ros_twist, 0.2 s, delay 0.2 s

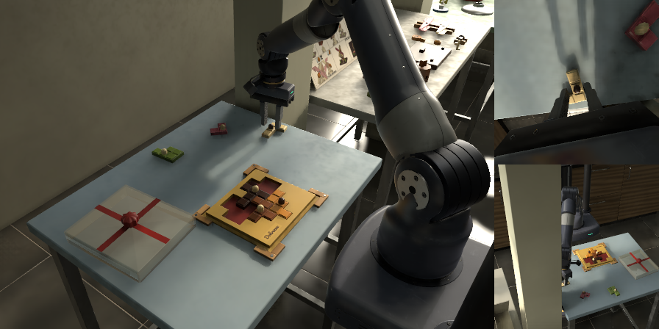R 545 -257 32, 0 -1 -100, 99 12 0, 32. Base. Camera 2 622 660, 46 -65 -60, -81 -58 0

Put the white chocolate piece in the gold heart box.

twist: {linear: {x: 0.002, y: 0.002, z: -0.005}, angular: {x: 0.00, y: 0.00, z: 0.00}}
gripper: {position: 0.032}
cmd_vel: {linear: {x: 0.000, y: 0.000}, angular: {z: 0.00}}
